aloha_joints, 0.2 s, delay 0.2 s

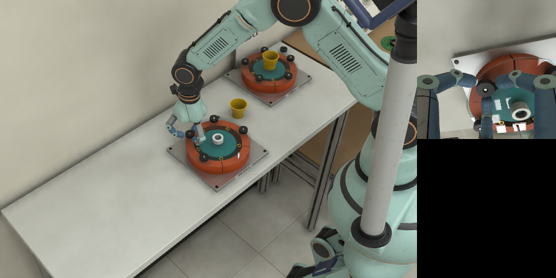R joints -20 35 99 -3 39 162, 472 175 894, 0 0 -100, -77 -64 0, 32, tips 0 -25 133, 20 11 131, -20 12 132. Torso joints 288. Base. Camera -186 945 1932, 42 -55 -72, -79 -61 1
[-0.342, 0.607, 1.735, -0.058, 0.685, 2.831, 0.23, 0.000, -0.025, 0.133, 0.020, 0.011, 0.131, -0.020, 0.012, 0.132, 0.288, 0.000, 0.000, 0.000]

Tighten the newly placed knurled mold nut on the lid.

[-0.342, 0.610, 1.730, -0.059, 0.688, 2.704, 0.25, 0.000, -0.026, 0.133, 0.022, 0.013, 0.132, -0.021, 0.013, 0.132, 0.288, 0.000, 0.000, 0.000]
